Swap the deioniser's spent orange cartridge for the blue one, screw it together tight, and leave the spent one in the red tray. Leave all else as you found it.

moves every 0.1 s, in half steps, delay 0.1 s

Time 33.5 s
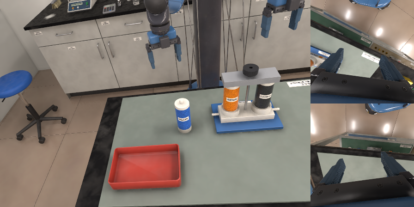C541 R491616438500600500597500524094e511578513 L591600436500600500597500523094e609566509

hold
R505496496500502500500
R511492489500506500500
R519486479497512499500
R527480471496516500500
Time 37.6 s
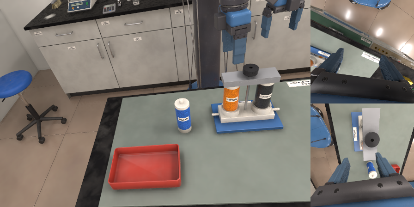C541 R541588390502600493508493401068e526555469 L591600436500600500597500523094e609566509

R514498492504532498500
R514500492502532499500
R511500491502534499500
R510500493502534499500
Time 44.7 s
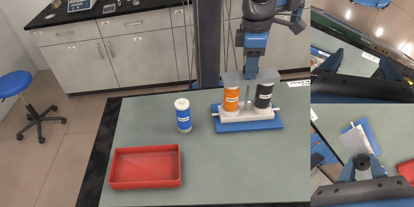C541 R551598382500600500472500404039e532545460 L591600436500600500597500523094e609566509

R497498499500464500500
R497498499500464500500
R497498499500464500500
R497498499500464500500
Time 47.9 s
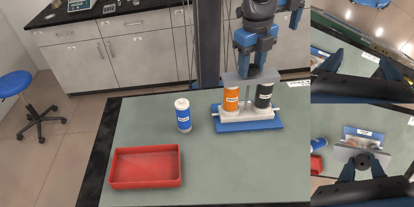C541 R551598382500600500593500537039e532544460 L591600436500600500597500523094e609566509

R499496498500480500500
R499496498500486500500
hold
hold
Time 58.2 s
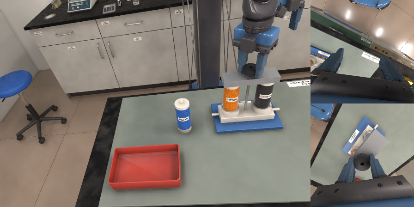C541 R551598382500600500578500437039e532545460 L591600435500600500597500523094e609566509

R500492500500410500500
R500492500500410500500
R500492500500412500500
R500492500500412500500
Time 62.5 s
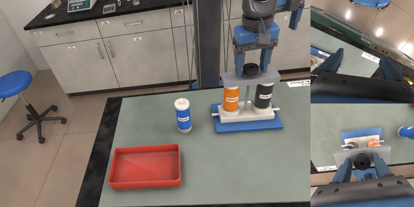C541 R551598383500600500400500500057e532545460 L591600436500600500597500523094e609566509

R499500503500548500500
R500500500500562500500
R500500500500580500500
R500498500500594500500
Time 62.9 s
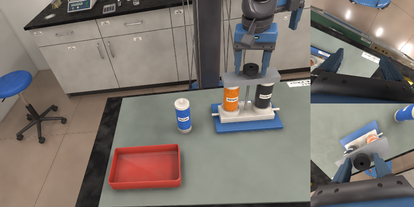C541 R551598383500600500408500540057e532545460 L591600436500600500597500523094e609566509

R500498500500600500500
R500498500500600500500
R501500502500602500500
R501500502500602500500
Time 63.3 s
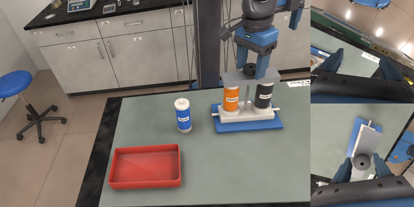C541 R551598383500600500462500592057e532545460 L591600436500600500597500523094e609566509

R500500500500602500500
R500498500500600500500
R500498500500600500500
R500500500500602500500
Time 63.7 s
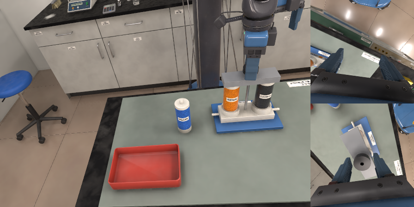C541 R551598382500600500538500593057e532545460 L591600436500600500597500523094e609566509

R500500500502602499500
R500498500500600500500
R498498501500600500500
R499500503500602500500
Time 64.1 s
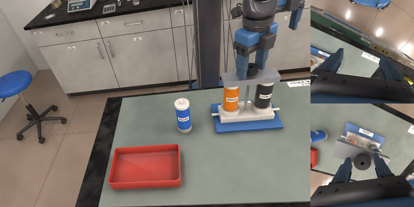C541 R551598382500600500592500540057e532544460 L591600436500600500597500523094e609566509

R501500502500602500500
R501500502500600500500
R500498500500600500500
R500498500500602500500
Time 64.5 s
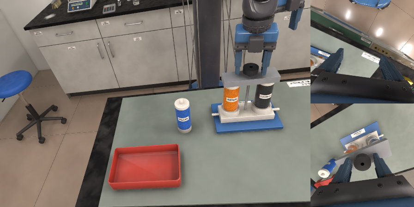C541 R551598382500600500593500464057e532545460 L591600436500600500597500523094e609566509

R500500500500602500500
R501500502500600500500
R501498502500600500500
R500500500500602500500
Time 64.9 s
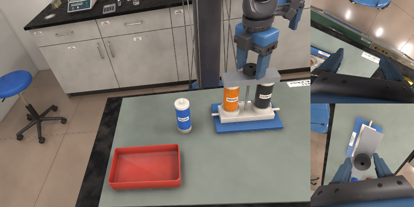C541 R551598382500600500541500409057e532544460 L591600436500600500597500523094e609566509

R500500500498602501500
R500498500498602501500
R501500502500600500500
R500498500499598498500
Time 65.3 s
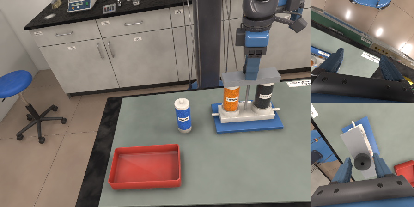C541 R551598382500600500464500407057e533545460 L591600436500600500597500523094e609566509

R500498500500586500500
R498500501500572500500
R500500500500554500500
R501500502500538500500
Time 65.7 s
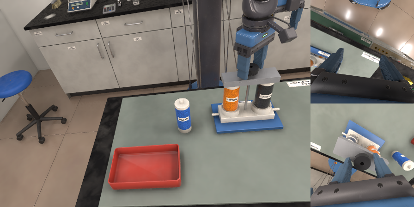C541 R551598383500600500417500444057e532544460 L591600436500600500597500523094e609566509

R501498502500520500500
hold
R500498500
hold
hold
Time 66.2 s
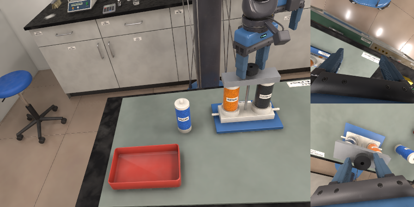C541 R551598383500600500410500456057e532545460 L591600436500600500597500523094e609566509

hold
R500500500500500500460
R500500500500500500460
R500498500500500500460
R500498500500500500460
R501498502500500500490
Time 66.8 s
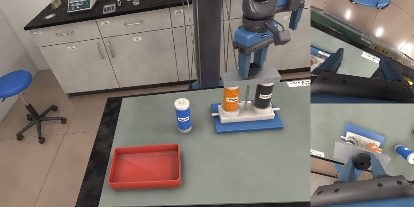C541 R551598383500600500410500455039e532544460 L591600436500600500597500523094e609566509

R501498502500500500490
R501498502500500500490
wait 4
R501496502500488500500
R501494502500472500500
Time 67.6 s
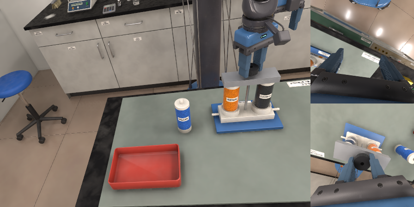C541 R551598383500600500411500454038e532544460 L591600436500600500597500523094e609566509

R501494502500458500500
R501494502500444500500
R501494502500428500500
R501494502500416500500
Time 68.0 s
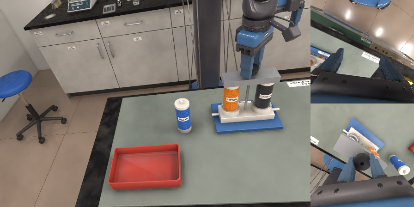C541 R551598382500600500434500425038e532545460 L591600435500600500597500523094e609566509

R501494502500412500500
R501494502500412500500
R501494502500412500500
R501494502500410500500
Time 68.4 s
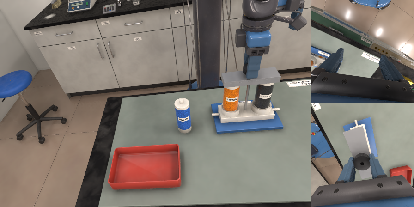C541 R551598382500600500495500400038e532545460 L591600435500600500597500523094e609566509

R501496502500410500500
R501496502500410500500
R501496502500410500500
R501496502500412500500
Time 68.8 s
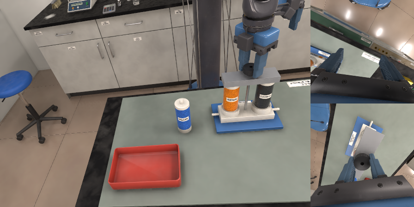C541 R551598382500600500560500420038e533545460 L591600435500600500597500523094e609566509

R501496502500412500500
R501496502500412500500
R501496502500410500500
R501496502500410500500
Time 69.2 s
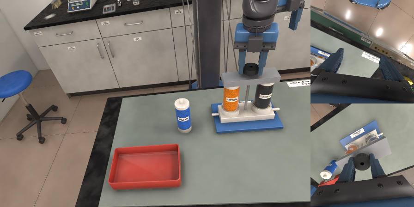C541 R551598382500600500597500475038e532545460 L591600435500600500597500523094e609566509

R501496502500410500500
R501496502500410500500
R501496502500410500500
R499496503500412500500
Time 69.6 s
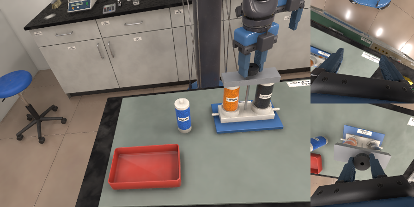C541 R551598382500600500590500543038e532545460 L591600435500600500597500523094e609566509

R499496503500412500500
R499496503500410500500
R501496502500410500500
R501496502500410500500
